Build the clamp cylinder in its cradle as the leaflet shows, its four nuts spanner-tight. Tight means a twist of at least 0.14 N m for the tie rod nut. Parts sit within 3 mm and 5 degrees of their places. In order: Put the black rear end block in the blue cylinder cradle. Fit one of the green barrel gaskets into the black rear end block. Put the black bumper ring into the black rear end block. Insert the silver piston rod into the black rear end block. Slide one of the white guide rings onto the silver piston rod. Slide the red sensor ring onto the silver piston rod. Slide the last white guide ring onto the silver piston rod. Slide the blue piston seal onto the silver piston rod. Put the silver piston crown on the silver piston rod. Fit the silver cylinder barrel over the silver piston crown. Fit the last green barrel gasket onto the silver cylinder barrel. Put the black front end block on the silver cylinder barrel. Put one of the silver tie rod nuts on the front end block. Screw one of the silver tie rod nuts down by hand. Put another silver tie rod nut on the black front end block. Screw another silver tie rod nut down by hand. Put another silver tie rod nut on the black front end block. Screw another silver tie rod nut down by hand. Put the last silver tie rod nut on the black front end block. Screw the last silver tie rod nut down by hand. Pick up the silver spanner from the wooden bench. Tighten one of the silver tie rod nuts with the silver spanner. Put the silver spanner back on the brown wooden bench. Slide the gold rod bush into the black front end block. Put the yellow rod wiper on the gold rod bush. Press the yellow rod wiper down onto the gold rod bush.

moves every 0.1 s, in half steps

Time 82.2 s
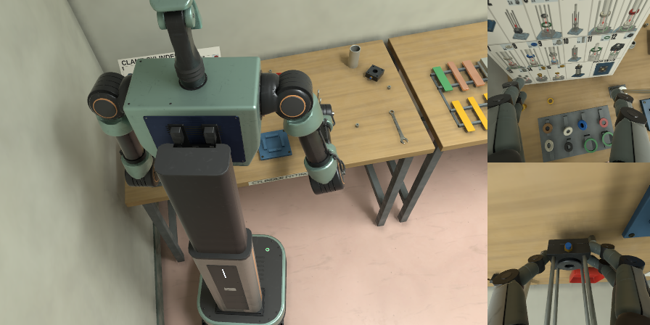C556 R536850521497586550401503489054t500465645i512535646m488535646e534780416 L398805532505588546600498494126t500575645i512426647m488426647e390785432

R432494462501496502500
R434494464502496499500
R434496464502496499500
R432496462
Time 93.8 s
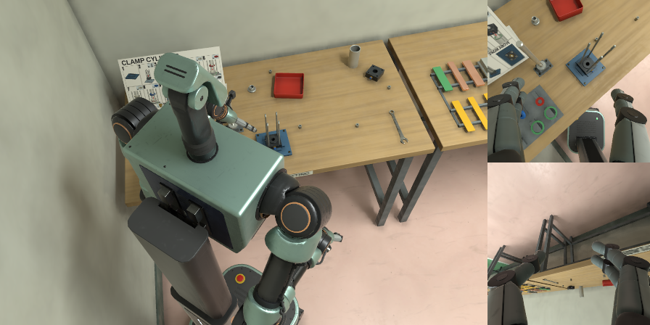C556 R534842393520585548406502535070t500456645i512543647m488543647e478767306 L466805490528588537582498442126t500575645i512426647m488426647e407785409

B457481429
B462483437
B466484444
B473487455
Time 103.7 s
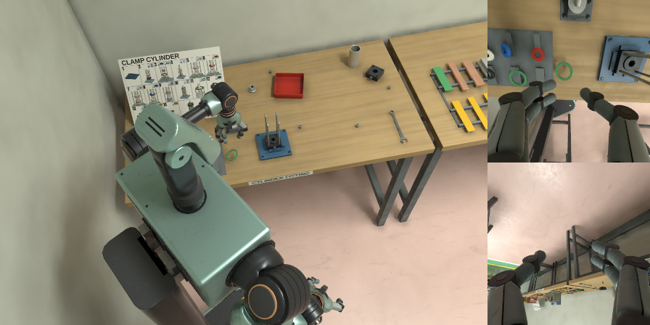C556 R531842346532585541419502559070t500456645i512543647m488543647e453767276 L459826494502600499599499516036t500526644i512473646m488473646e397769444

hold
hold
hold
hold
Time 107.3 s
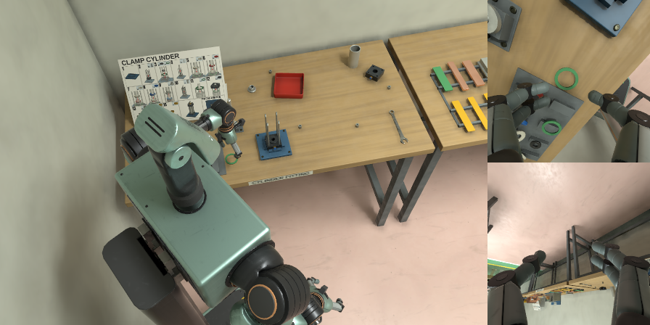C556 R531842346532585541419502559070t500456645i512543647m488543647e453767276 L453848492500600498559498419055t500537636i512465636m488465636e399774437

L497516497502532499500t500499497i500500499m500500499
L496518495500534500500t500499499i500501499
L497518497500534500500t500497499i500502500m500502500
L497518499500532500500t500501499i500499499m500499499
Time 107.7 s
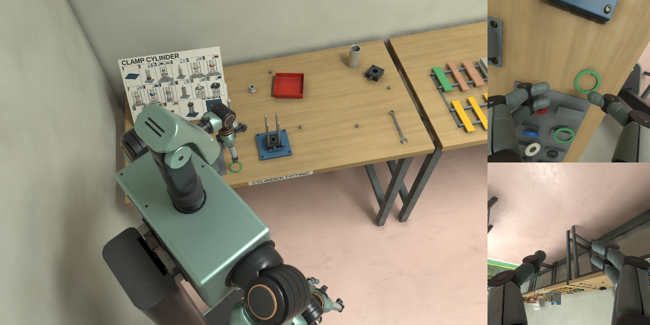C556 R531842346532585541419502559070t500456645i512543647m488543647e453767276 L452853491500600498537498407052t500535634i512466635m488466635e400775436

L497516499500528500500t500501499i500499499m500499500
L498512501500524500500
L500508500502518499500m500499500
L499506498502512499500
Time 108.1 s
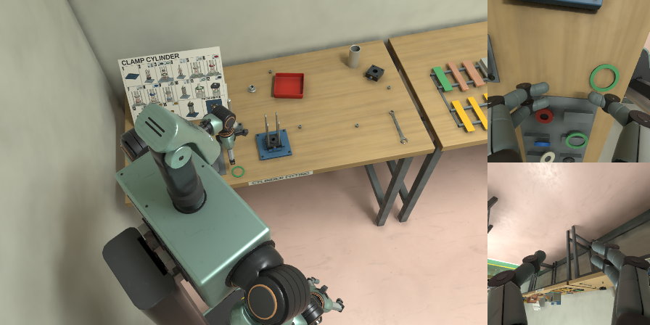C556 R531842346532585541419502559070t500456645i512543647m488543647e453767276 L451856492499600498520499402053t500536633i512465635m488465635e401775436

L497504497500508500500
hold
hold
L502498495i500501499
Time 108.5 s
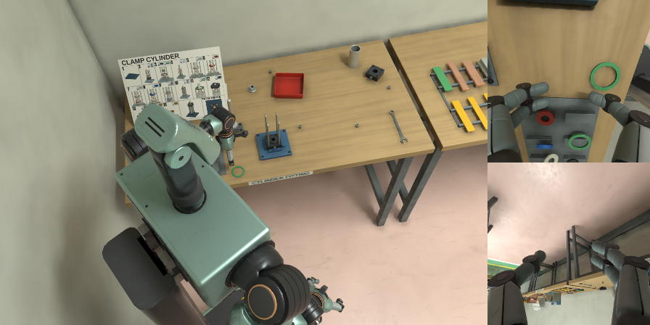C556 R531842346532585541419502559070t500456645i512543647m488543647e453767276 L451856492499600498516498401054t500536633i512465635m488465635e401775436

L507498489
L510502480
L510504473500502500500
L511504464
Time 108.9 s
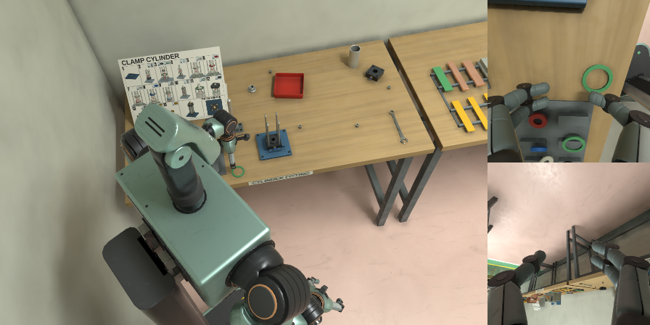C556 R531842346532585541419502559070t500456645i512543647m488543647e453767276 L453857488499600498516498401053t500536633i512466634m488465635e401776433

L515506459500502500500
L516508456
L518508460501502502500
L515510469
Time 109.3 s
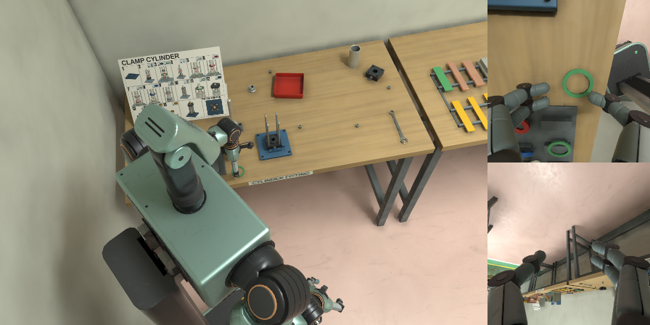C556 R531842346532585541419502559070t500456645i512543647m488543647e453767276 L456859479499600498514499401053t500536633i512466634m488465635e402779427

L512514475500502500500
L505512483
L502510489
hold
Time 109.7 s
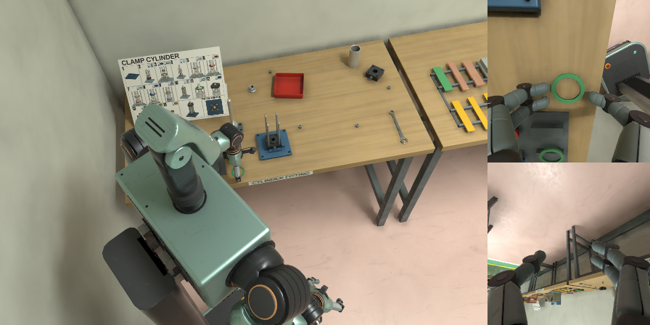C556 R531842346532585541419502559070t500456645i512543647m488543647e453767276 L458862476499600498514499401053t500536633i512466634m488465635e404780424

L501500497
hold
hold
L502502499
L504504501
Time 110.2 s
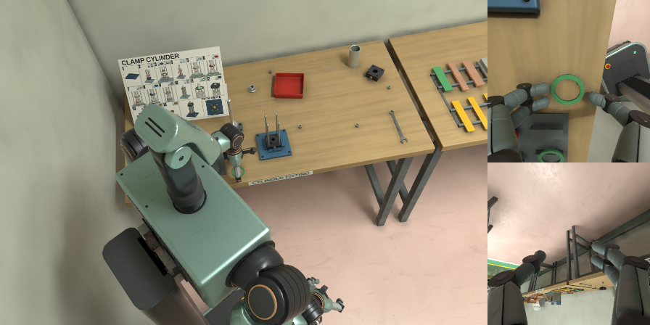C556 R531842346532585541419502559070t500456645i512543647m488543647e453767276 L458862476499600498514499401053t500536633i512466634m488465635e404780424

L504502499
hold
hold
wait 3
L499500498
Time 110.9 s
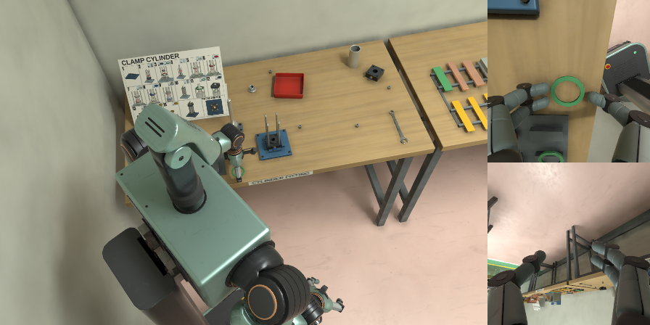C556 R531842346532585541419502559070t500456645i512543647m488543647e453767276 L458863476499600498514499401053t500536633i512466634m488465635e405781424

hold
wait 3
L499500498
hold
L499502498
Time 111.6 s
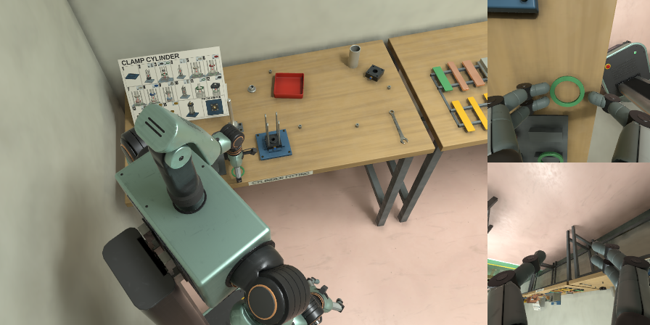C556 R531842346532585541419502559070t500456645i512543647m488543647e453767276 L458863476499600498514499401053t500536633i512466634m488465635e405781424

hold
hold
L500500500
L500502500
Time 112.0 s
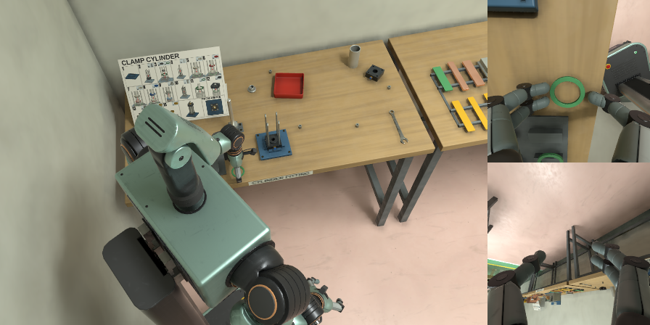C556 R531842346532585541419502559070t500456645i512543647m488543647e453767276 L458863476499600498514499401053t500536633i512466634m488465635e405781424

hold
L499500498
L499500498
hold
hold
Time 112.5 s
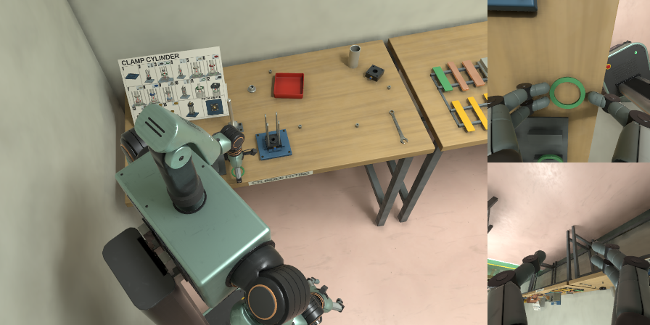C556 R531842346532585541419502559070t500456645i512543647m488543647e453767276 L458864476499600498514499401053t500536633i512466634m488465635e405781424

hold
Lt500495496i500505497m500505496
hold
hold
Li500503499m500504499
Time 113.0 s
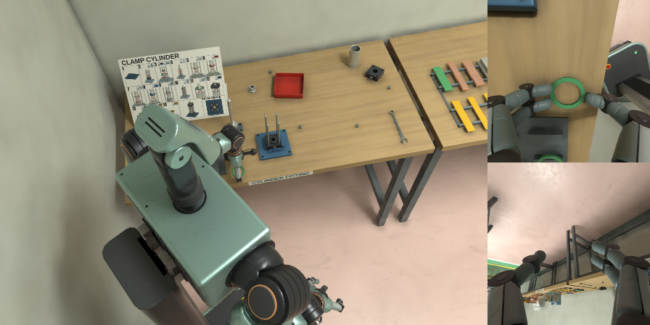C556 R531842346532585541419502559070t500456645i512543647m488543647e453767276 L458864476499600498514499401044t500531630i512471631m488470631e406781424

Lt500499500i500504500m500505500
Lt500499500i500503500m500504500
Lt500498499i500504499m500504499
L499500498t500496500i500501500m500501500
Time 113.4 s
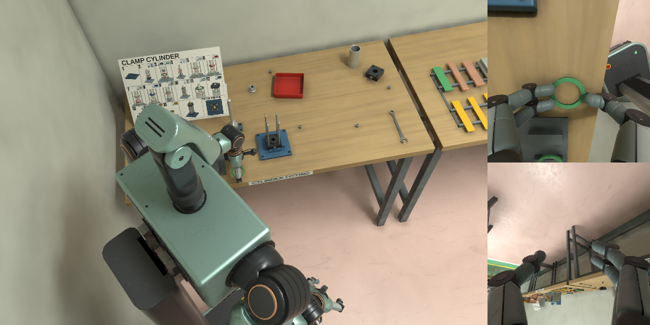C556 R531842346532585541419502559070t500456645i512543647m488543647e453767276 L458864476499600498514499401038t500530629i512474630m488474631e406781424

Li500501499m500501499
L501500497t500496499i500502499m500502499
L501502497t500499500i500499500m500499500
hold
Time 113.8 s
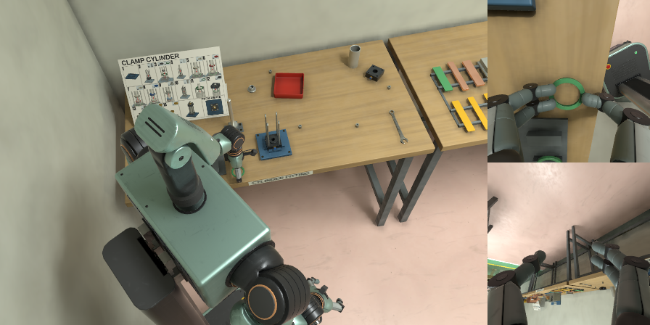C556 R531842346532585541419502559070t500456645i512543647m488543647e453767276 L458865476499600498514499401034t500526629i512475630m488475630e406781424

L500500500t500501501m500499501
Li500499501m500499501
L498502501
hold
Li500499501
L499500498m500498501
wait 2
Li500499501
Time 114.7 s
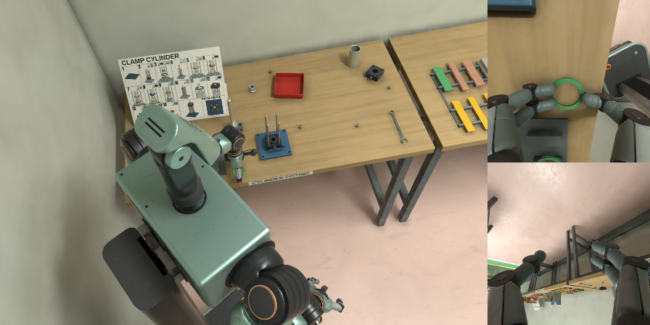C556 R531842346532585541419502559070t500456645i512543647m488543647e453767276 L458864476499600499514499401036t500527630i512474631m488474631e406781424

L500498500m500498501
hold
Lt500506500i500492501m500492501
L499500498i500491500
Li500491500m500492500
Li500494500m500494500
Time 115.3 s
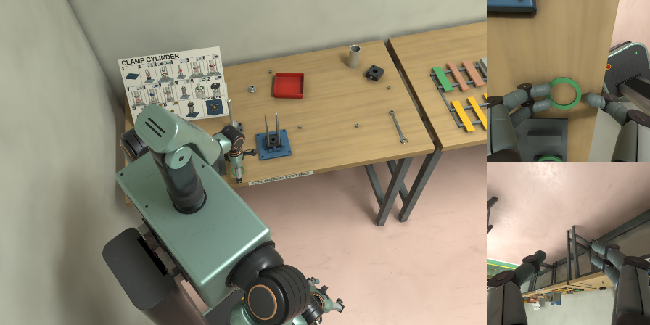C556 R531842346532585541419502559070t500456645i512543647m488543647e453767276 L459864476499600499514499401048t500532630i512467631m488468631e406781424

hold
Li500498501
Li500499501m500499501
Li500500501m500500501
Lm500501501
Li500501501m500502501
hold
Li500502500m500502500
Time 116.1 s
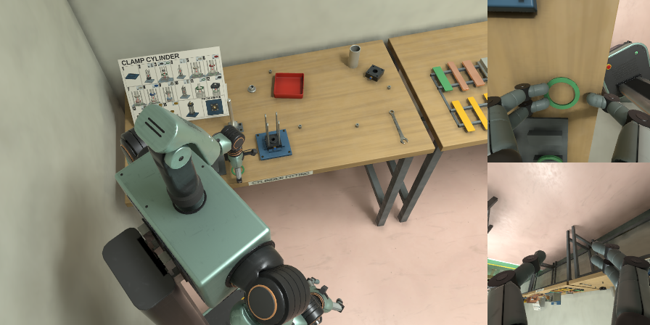C556 R531842346532585541419502559070t500456645i512543647m488543647e453767276 L458864476499600499514499401050t500533630i512466631m488466631e406781424

Lm500502500
Li500502500m500502500
hold
hold
hold
Li500501500
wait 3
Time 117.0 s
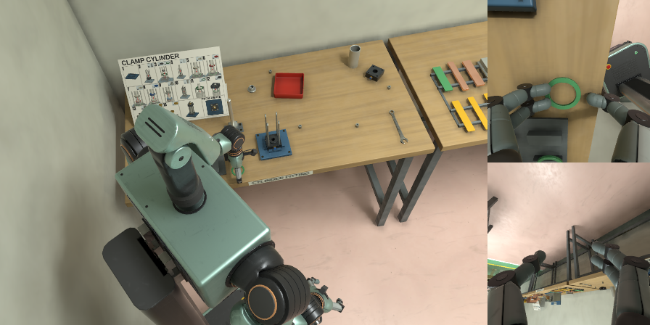C556 R531842346532585541419502559070t500456645i512543647m488543647e453767276 L458864476499600499514499401048t500533630i512468631m488468631e406781424

Li500500501
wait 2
L499498498i500499501
hold
L498496501
L499496503
L499496504
L499496504i500500499
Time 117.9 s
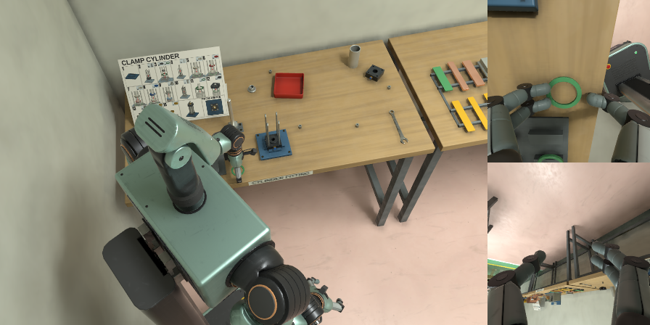C556 R531842346532585541419502559070t500456645i512543647m488543647e453767276 L458864477499600498514499401048t500533630i512468632m488468631e406781424

L499498504503500501500
L499500504
L501500504
L501498504
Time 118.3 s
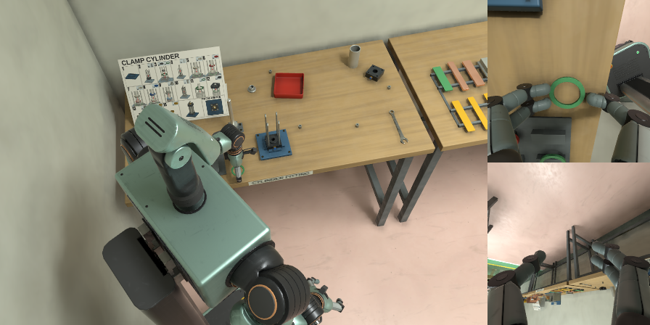C556 R531842346532585541419502559070t500456645i512543647m488543647e453767276 L458864478498600499514500401048t500533630i512468631m488468631e406781425

hold
hold
hold
L498498501
L496498501
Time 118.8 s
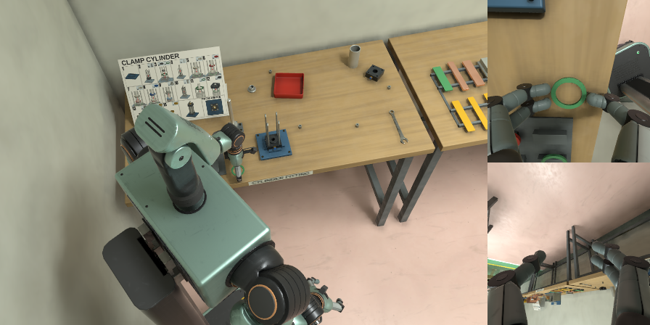C556 R531842346532585541419502559070t500456645i512543647m488543647e453767276 L458864478498600499514500401048t500533630i512468631m488468631e406781425

L498500501
hold
L500500500
hold
L499500498
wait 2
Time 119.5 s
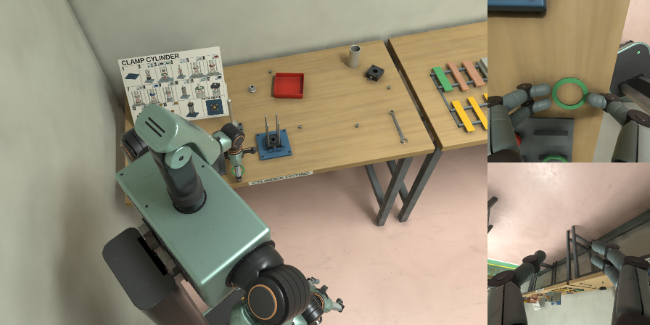C556 R531842346532585541419502559070t500456645i512543647m488543647e453767276 L458864479498600499514500401048t500533629i512468631m488468631e406781425

hold
L499500498
hold
L499502498
hold
Lt500501501
L500500500
hold
hold
Lt500501502
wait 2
L499498498
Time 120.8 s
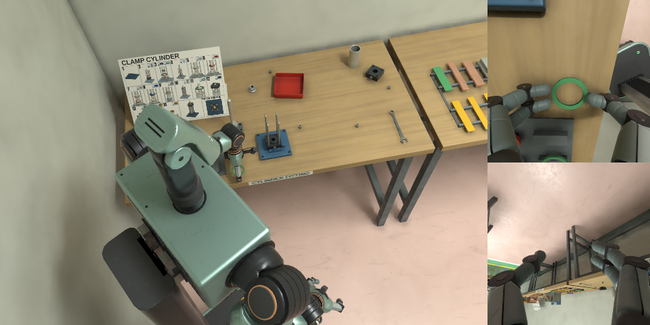C556 R531842346532585541419502559070t500456645i512543647m488543647e453767276 L458864479498600499514499401048t500533630i512468631m488468631e407781425

L499496498t500503503i500498502m500498502
L499498496
L498500494t500503503
hold
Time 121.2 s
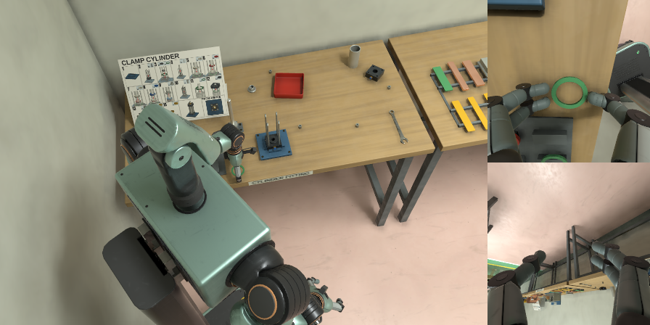C556 R531842346532585541419502559070t500456645i512543647m488543647e453767276 L458864478498600499514499401052t500535633i512466632m488466633e406781425

Lt500500499
hold
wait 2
L500500500t500498498i500502498m500502498
L502502499t500497500i500502500m500502500
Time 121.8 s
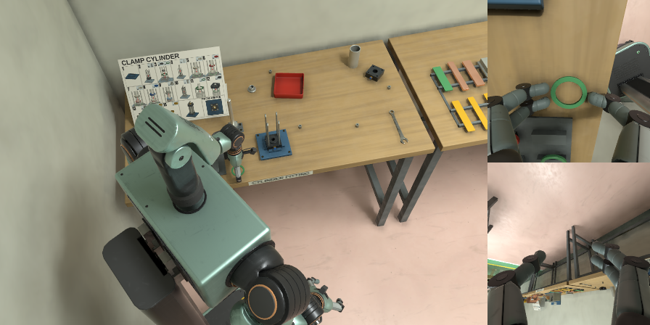C556 R531842346532585541419502559070t500456645i512543647m488543647e453767276 L458864478498600499514500401052t500535632i512466633m488466633e406781425

L502504499t500498498i500502498m500502498
Lt500499500i500502500m500501500
L499500498t500497499i500503499m500502499
hold
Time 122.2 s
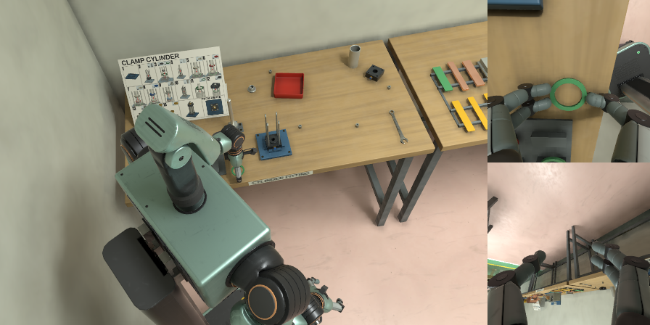C556 R531842346532585541419502559070t500456645i512543647m488543647e453767276 L458865478498600499514500401046t500532630i512469631m488469632e407781425

hold
Lt500499499i500501499m500502499
L499500498t500497499i500503499m500504499
Lt500498499
L500502500
Lt500498500m500503500
L499500498i500502500m500502500
hold
Lt500498500
hold
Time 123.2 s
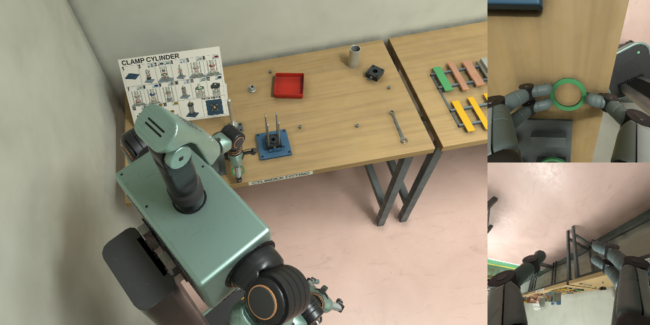C556 R531842346532585541419502559070t500456645i512543647m488543647e453767276 L458865478498600499514500401044t500531630i512470631m488470631e407781425

hold
Lt500496499i500503499m500503499
Li500504499m500504499
Lt500495499
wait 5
L499494498
L499490498
L502486499
L503486501
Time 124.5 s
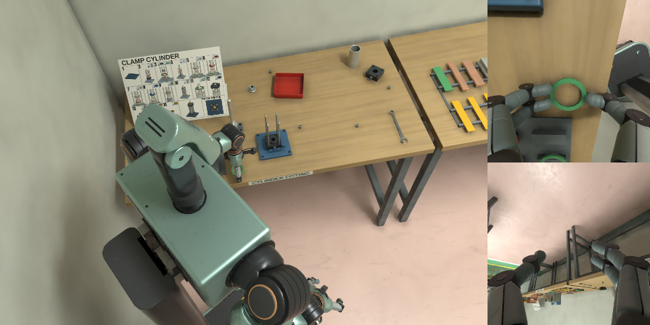C556 R531842346532585541419502559070t500456645i512543647m488543647e453767276 L458864478498600499514500401044t500531630i512470631m488470631e406781425

hold
hold
hold
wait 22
L499490498
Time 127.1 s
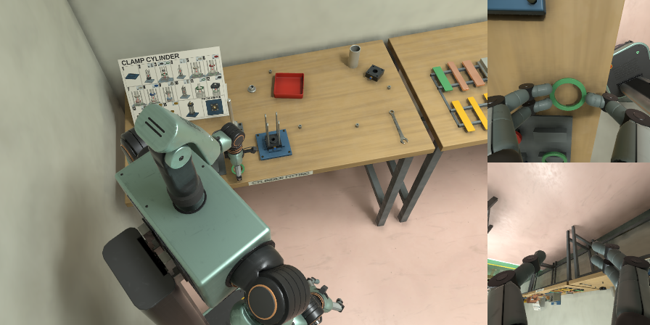C556 R531842346532585541419502559070t500456645i512543647m488543647e453767276 L458863478498600499514500401044t500531630i512470631m488470631e406781425

L497482499
L498472501
L500466500
L499458498
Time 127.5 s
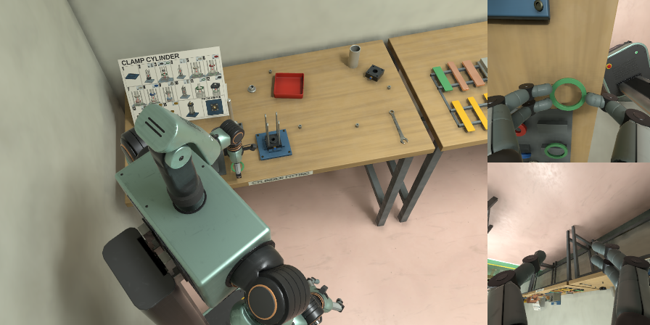C556 R531842346532585541419502559070t500456645i512543647m488543647e453767276 L458858478498600500514500401044t500531630i512470631m488470631e404780426

L499452496
L502446499
L508440504
L516440509
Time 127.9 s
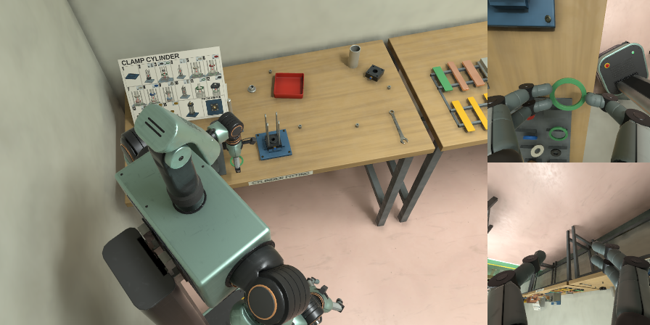C556 R531842346532585541419502559070t500456645i512543647m488543647e453767276 L459847479498600500514500401044t500531630i512470631m488470631e400778428

L523442517500498500500
L529442524
L534440524
L533444522
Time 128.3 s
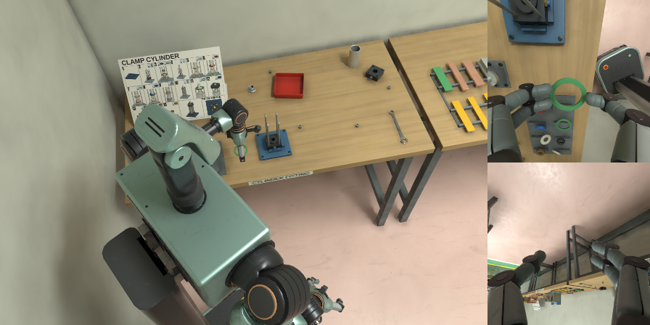C556 R531842346532585541419502559070t500456645i512543647m488543647e453767276 L465835483498600500515500401044t500531630i512470631m488470631e404777433

L535444522497498499500
L533446522
L534444524
L536446524
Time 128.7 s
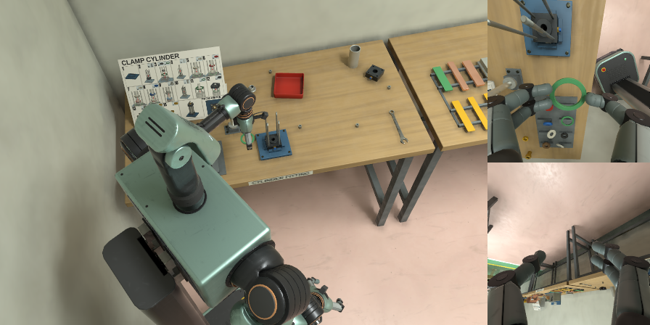C556 R531842346532585541419502559070t500456645i512543647m488543647e453767276 L472824488499600499515499401044t500531630i512470631m488470631e412775439

L540444524
L541452526500498500500
L541462532
L545476537
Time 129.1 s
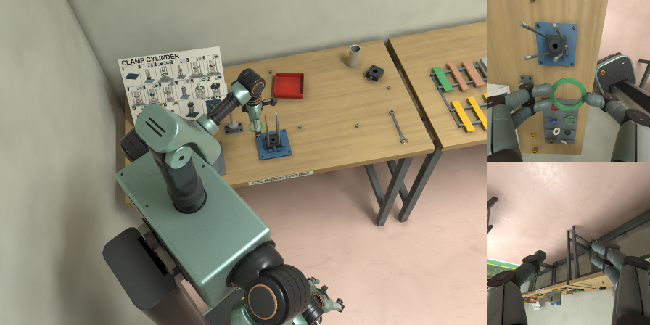C556 R531842346532585541419502559070t500456645i512543647m488543647e453767276 L481814495499600498516499401044t500531630i512470631m488470631e423773444

L547490537
L545500533
L541504526
L533504520
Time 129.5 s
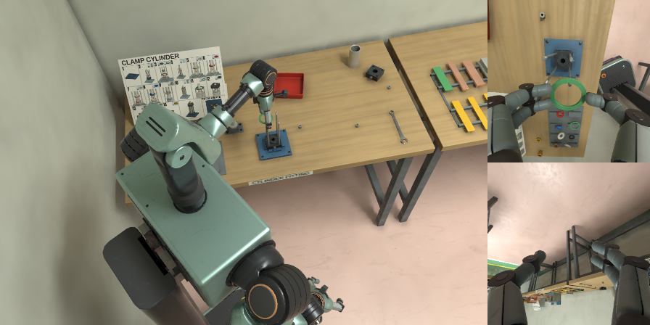C556 R531842346532585541419502559070t500456645i512543647m488543647e453767276 L489813501499600498516498401044t500531630i512470631m488470631e436769447

L525504517
L517502513
L513502508
L506500504
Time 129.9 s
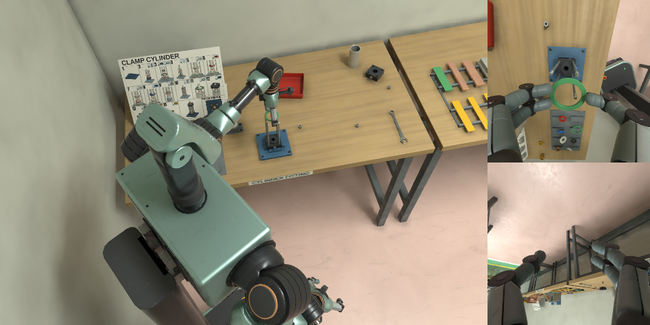C556 R531842346532585541419502559070t500456645i512543647m488543647e453766276 L495815505499600498516498401044t500531630i512470631m488470631e441766449

hold
hold
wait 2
L499498498
L499500498
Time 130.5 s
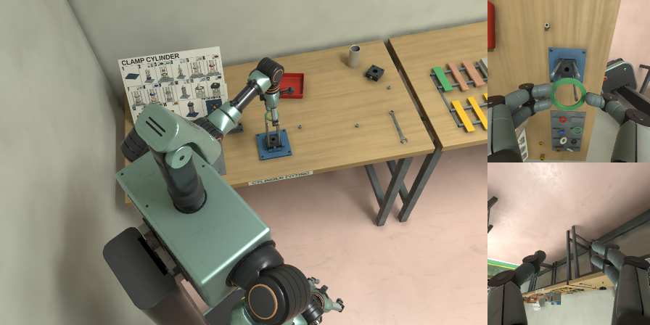C556 R531842346532585541419502559070t500456645i512543647m488543647e453766276 L495815505499600498516499401044t500531630i512470631m488470631e441766449

L498504501
L497508503
L498512505
L498512505
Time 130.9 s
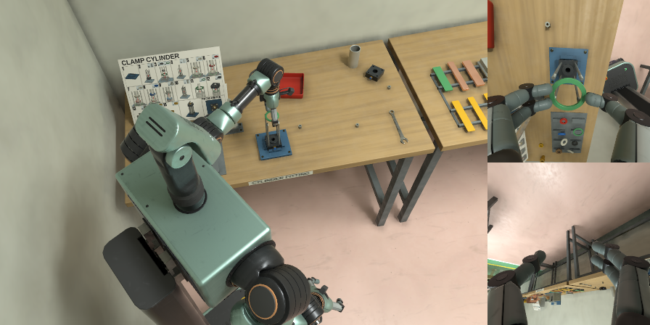C556 R531842346532585541419502559070t500456645i512543647m488543647e453766276 L495817506499600498516499401044t500531630i512470631m488470631e442766449

L497510503
L496506501
L498500501
hold
hold
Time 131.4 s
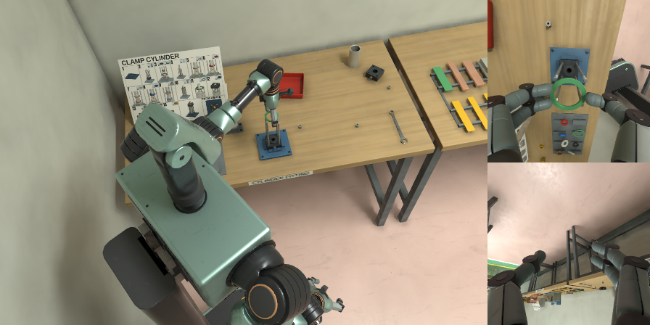C556 R531842346532585541419502559070t500456645i512543647m488543647e453766276 L495818507499600498516499401044t500531630i512470631m488470631e442765449

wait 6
L498500494
L499500492
hold
hold
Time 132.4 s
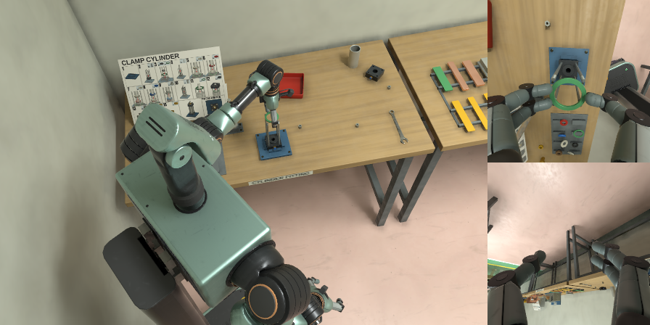C556 R531842346532585541419502559070t500456645i512543647m488543647e453766276 L495819506499600498516499401044t500531630i512470631m488470631e441766449

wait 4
L497500499
L497504499
L499506498
L499506498
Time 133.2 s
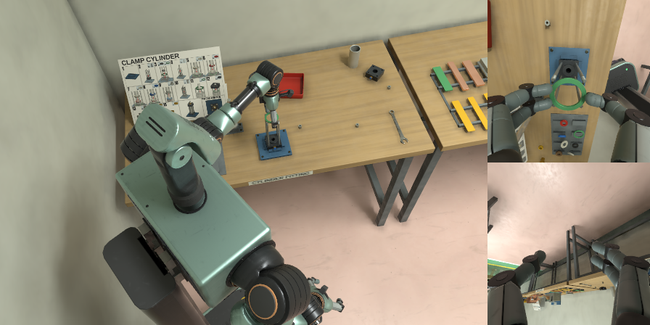C556 R531842346532585541419502559070t500456645i512543647m488543647e453766276 L495820507499600498516499401044t500531630i512470631m488470631e442766449

L499506498
L499508498
L502508499
L500506500
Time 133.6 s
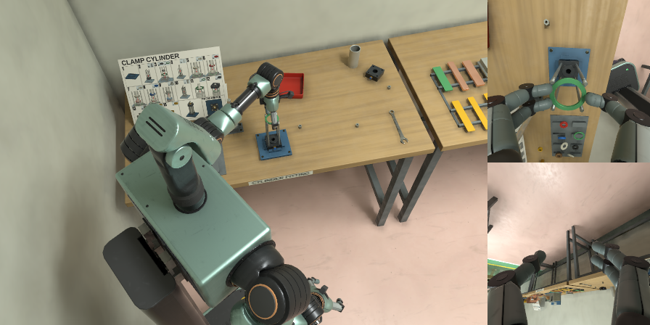C556 R531842346532585541419502559070t500456645i512543647m488543647e453766276 L495822507499600498516499401044t500531630i512470631m488470631e442766449

L499506498
hold
L499502498
hold
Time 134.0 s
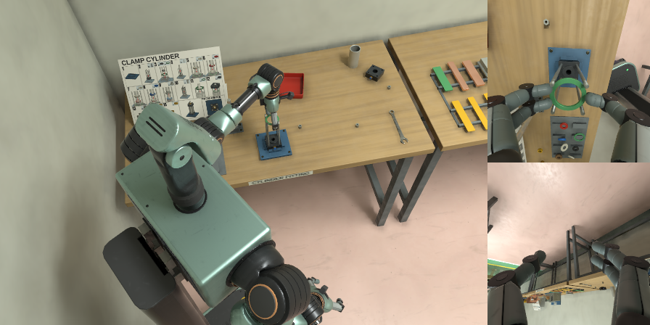C556 R531842346532585541419502559070t500456645i512543647m488543647e453766276 L495823507499600498516499401044t500531630i512470631m488470631e442766449

hold
L499498498
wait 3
L499500498
L499504498
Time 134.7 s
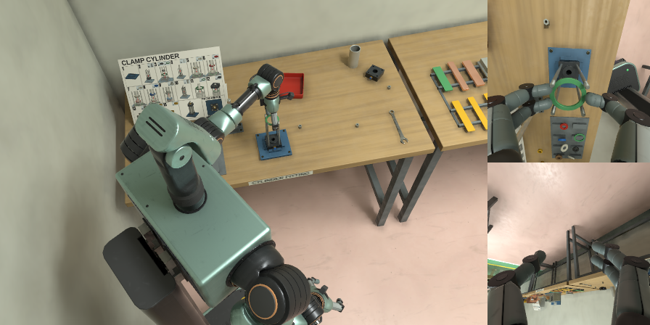C556 R531842346532585541419502559070t500456645i512543647m488543647e453766276 L495823507499600498516499401044t500531630i512470631m488470631e442766449

L497506497
L497508497
L499512496
L501512496
